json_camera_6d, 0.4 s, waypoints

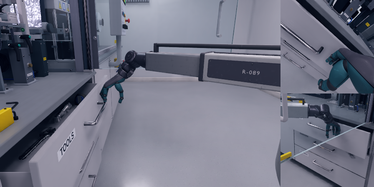R -138 35 949, 1 96 29, -100 1 0, 60, tips 15 10 122, 21 85 123, 4 85 123, -12 85 120, -28 86 105. Camera 597, 0 -96 -29
{"arm": {"position": [-0.138, 0.035, 0.949], "rotation": [0.001, 0.291, -0.957, -1.000, 0.008, 0.001], "gripper": 0.060, "thumb": [0.015, 0.010, 0.122], "index": [0.021, 0.085, 0.123], "middle": [0.004, 0.085, 0.123], "ring": [-0.012, 0.085, 0.120], "little": [-0.028, 0.086, 0.105]}}

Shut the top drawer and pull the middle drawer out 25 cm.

{"arm": {"position": [-0.199, 0.034, 0.949], "rotation": [0.001, 0.294, -0.956, -1.000, 0.003, 0.000], "gripper": 0.063, "thumb": [0.015, 0.010, 0.122], "index": [0.021, 0.085, 0.123], "middle": [0.004, 0.091, 0.122], "ring": [-0.012, 0.085, 0.120], "little": [-0.028, 0.086, 0.105]}}
